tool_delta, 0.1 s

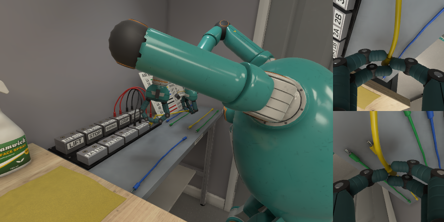R 130 321 923, 7 95 30, -48 -23 84, 0, tips 0 -9 129, 12 12 132, -12 5 129. L -46 280 661, -17 98 -15, 99 16 -2, 0, tips 0 10 130, 12 -11 132, -12 -1 127. Base. Camera 1262, 1 33 94, 100 -3 0

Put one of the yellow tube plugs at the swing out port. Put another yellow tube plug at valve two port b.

R530498489502515516499t500510492i500480485m500506505 L520461459494522492500t500489492i500515490m500501499 B500500500
